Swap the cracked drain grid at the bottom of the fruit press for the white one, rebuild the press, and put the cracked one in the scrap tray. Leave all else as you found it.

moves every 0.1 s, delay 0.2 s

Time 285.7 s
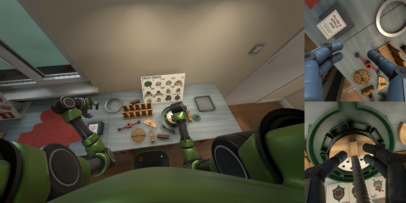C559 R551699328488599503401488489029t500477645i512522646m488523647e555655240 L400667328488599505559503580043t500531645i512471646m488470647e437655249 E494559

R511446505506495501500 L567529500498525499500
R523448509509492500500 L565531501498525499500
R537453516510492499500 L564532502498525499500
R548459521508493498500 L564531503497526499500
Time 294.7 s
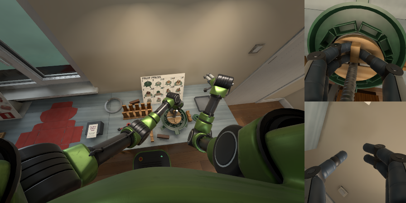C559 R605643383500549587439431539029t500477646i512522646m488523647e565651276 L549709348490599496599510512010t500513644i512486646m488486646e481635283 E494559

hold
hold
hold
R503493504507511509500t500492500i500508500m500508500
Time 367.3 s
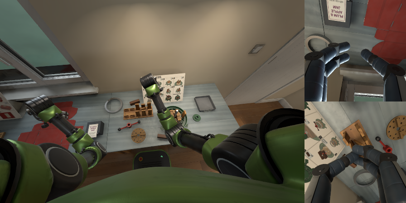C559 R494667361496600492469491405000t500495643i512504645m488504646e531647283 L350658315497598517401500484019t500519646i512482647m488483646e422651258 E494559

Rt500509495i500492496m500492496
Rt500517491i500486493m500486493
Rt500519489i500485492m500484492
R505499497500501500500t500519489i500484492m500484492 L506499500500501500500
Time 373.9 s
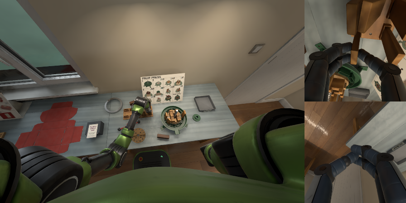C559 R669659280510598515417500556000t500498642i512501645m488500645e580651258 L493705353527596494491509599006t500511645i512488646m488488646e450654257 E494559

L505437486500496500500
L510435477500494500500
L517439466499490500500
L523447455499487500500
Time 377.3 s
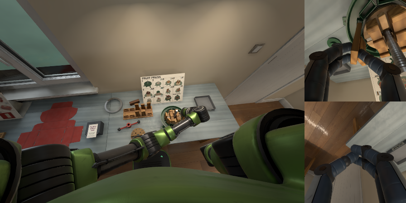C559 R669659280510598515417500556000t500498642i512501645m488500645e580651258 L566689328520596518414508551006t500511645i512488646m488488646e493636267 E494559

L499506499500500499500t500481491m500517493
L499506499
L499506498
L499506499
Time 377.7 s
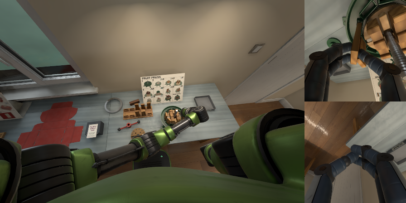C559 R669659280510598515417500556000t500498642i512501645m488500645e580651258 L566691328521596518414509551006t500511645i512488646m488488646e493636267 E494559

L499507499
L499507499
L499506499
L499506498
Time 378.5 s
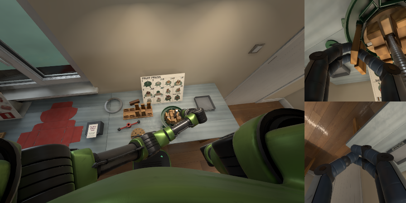C559 R669659280510598515417500556000t500498642i512501645m488500645e580651258 L566696328521596518414509551006t500511645i512488646m488488646e493636267 E494559

hold
hold
hold
Rt500515491i500488493m500488493 Lt500490496i500509496m500509496
Rt500503498i500499498m500499498 L499499498t500501500i500501500m500501500
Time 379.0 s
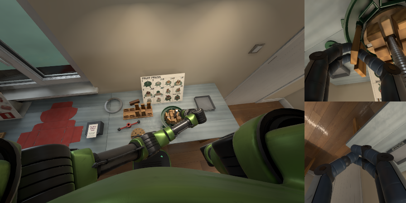C559 R669659280510598515417500556000t500498642i512501645m488501645e580651258 L566697328521596518414509551007t500512645i512488647m488488646e493636267 E494559

Rt500489502i500512501m500513501 Lt500502500i500499500m500499500
Rt500484503i500515502m500515501 Lt500502500i500497500m500497500
Rt500485503i500515502m500515502 L499498498t500503500i500496500m500496500
L500494498t500503500i500496500m500496500
L500484499t500503500
L499472499500501500500t500503500
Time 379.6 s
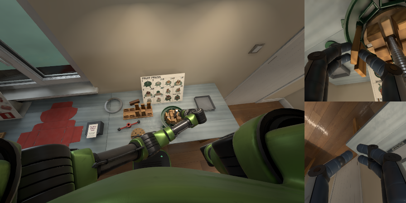C559 R669659280510598515417500556015t500483645i512515646m488515646e580651258 L566696328521596518414509551013t500515645i512485647m488485647e493636267 E494559

L495458500500504500500
L486450501500508500500
L470451505500514500500
L452457508500518500500
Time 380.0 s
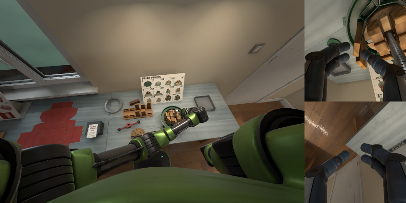C559 R669659280510598515417500556020t500481646i512518647m488518647e580651258 L565688328522596518415509553019t500518645i512483647m488482647e492637266 E494559

L437470511500520501500
L428480513500520501500
L424491515500520501500
L423498515501519501500
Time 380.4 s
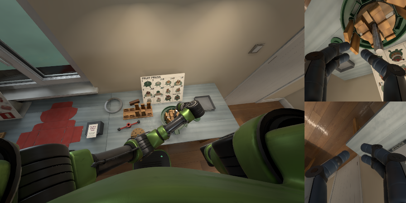C559 R669659280510598515417500556020t500481646i512518647m488518647e580651259 L552675331525596513426510567019t500519645i512483647m488482647e479644265 E494559

L424503515501518501500
L425506515501518500500
L425508515501518500500
L426509515501518500500
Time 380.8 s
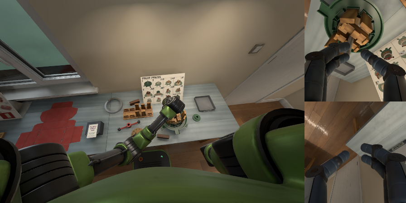C559 R669659280510598515417500556020t500481646i512518647m488518647e580651258 L529675336526596508442509581019t500519645i512483647m488482647e464651260 E494559

L426510514501517501500
L426510514501517501500
L426511513501517501500
L426512513501517500500
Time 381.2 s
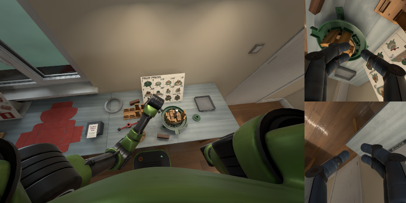C559 R669659280510598515417500556020t500481646i512518647m488518647e580651258 L506678341527596503458509591019t500519645i512483647m488482647e453654255 E494559

L427516513501517500500
L429522513501516500500
L435532512501515500500
L442542511500513501500
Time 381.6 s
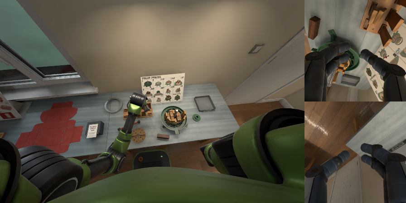C559 R669659280510598515417500556020t500481646i512518647m488518647e580651259 L484682345527596498476509597019t500519645i512483647m488482647e446655251 E494559

L456551507501510501500
L471555504
L484551501501503500500
L493542500
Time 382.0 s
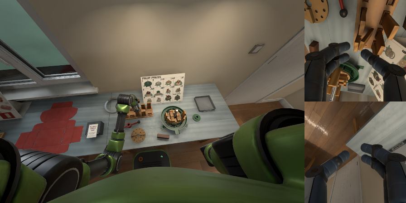C559 R669659280510598515417500556020t500481646i512518647m488518647e581651258 L467695349526596494490509599019t500519645i512483647m488482647e444655250 E494559

L497528499
hold
hold
hold
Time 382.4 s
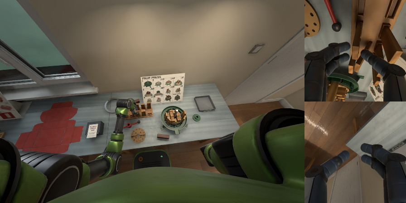C559 R669659280510598515417500556020t500481646i512518647m488518647e581651259 L464708349527596494491508599019t500519645i512483647m488482647e444655249 E494559

hold
hold
L500499499t500495500i500506500m500505500
L501500499499500500500
Lm500505500
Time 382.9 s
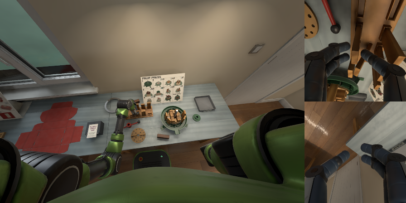C559 R669659280510598515417500556020t500481646i512518647m488518647e580651259 L464709349526596495491508599019t500519645i512483647m488482647e444655249 E494559

Lt500495500i500506500m500505500
Lt500500501i500503500m500505500
Lt500499499i500502499m500501499
L499498499t500491496i500507497m500506497
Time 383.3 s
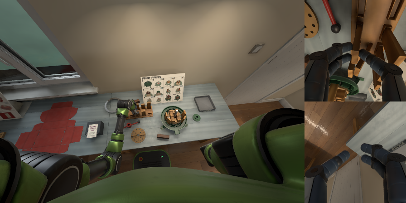C559 R669659280510598515417500556020t500481646i512518647m488518647e580651259 L465709349526596494491509599009t500514646i512488647m488487647e444655249 E494559

L499495499t500483491i500512494m500511494
L499485500t500478489i500516492m500516493
L499473500t500480490
L499459500
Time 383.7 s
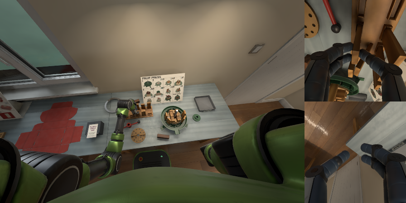C559 R669659280510598515417500556020t500481646i512518647m488518647e580651258 L465708349526596494491509599007t500513645i512489647m488489646e444655249 E494559

L499447499i500516493
L500439498
L502434498500499500500
L506435498500498500500
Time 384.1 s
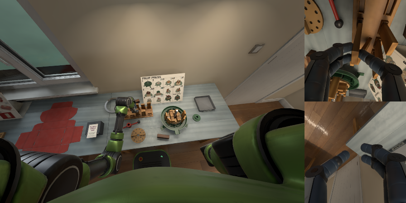C559 R669659280510598515417500556020t500481646i512518647m488518647e580651258 L465696349526596494491509599006t500512644i512489646m488489646e444655251 E494559

L512440498500495500500
L526452497500489500500
L540466496500484500500
L551481496500479499500
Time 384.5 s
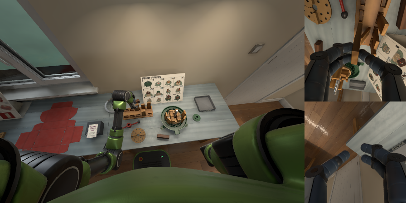C559 R669659280510598515417500556020t500481646i512518647m488518647e580651258 L467676349526596495488508599006t500512644i512489646m488489646e445654256 E494559

L557492496500477499500
L559501497500476499500
L561506498500475500500
L561509498500475500500
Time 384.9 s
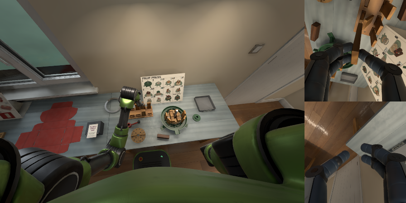C559 R669659280510598515417500556020t500481646i512518647m488518647e580651258 L482670348527596501467508594006t500512644i512489646m488489646e450654258 E494559

L561509498500475500500
L561509497501475500500
L561510497501475500500
L562511496501475500500
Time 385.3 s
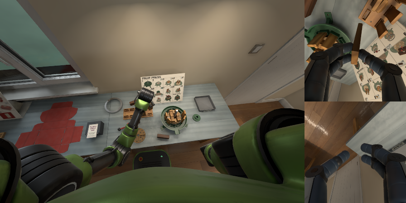C559 R669659280510598515417500556020t500481646i512518647m488518647e580651258 L501673348526596508443509582006t500512644i512489646m488489646e457652262 E494559

L561512496500476499500
L556519496500477499500
L549527496500480500500
L533532497500486500500
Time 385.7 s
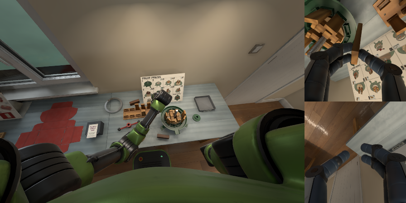C559 R669659280510598515417500556020t500481646i512518647m488518647e580651258 L521677347523596515424508564006t500512644i512489646m488489646e468648267 E494559

L519532498500492500500
L506523499
L501513499
hold
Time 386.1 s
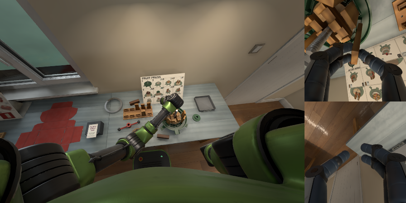C559 R669659280510598515417500556020t500481646i512518647m488518647e580651258 L531686347520596518415508552006t500512644i512489646m488489646e473645269 E494559

hold
hold
hold
L500500499500500499500
